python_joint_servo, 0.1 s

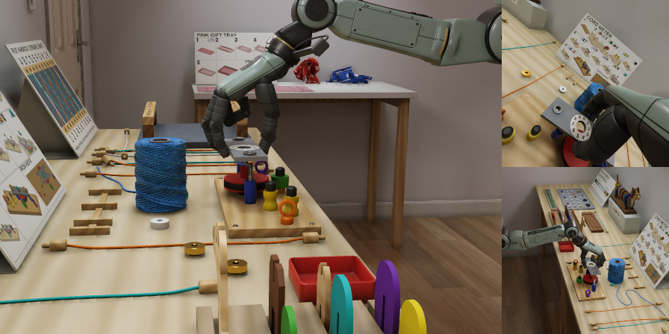R joints -7 6 97 5 -66 -8, 614 96 109, 0 0 -100, 97 24 0, 48, tips 19 22 148, 30 90 150, 8 90 150, -13 51 67. Torso joints 784. Camera 514 1228 318, 7 -97 -21, -100 -8 1
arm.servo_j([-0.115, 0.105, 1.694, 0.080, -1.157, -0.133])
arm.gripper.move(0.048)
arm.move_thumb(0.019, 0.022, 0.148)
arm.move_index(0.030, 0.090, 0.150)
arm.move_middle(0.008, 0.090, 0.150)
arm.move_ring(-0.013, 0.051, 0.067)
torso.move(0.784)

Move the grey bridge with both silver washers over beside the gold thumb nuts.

arm.servo_j([-0.163, 0.121, 1.680, 0.076, -1.159, -0.127])
arm.gripper.move(0.033)
arm.move_thumb(0.021, 0.047, 0.142)
arm.move_index(0.029, 0.077, 0.147)
arm.move_middle(0.008, 0.078, 0.147)
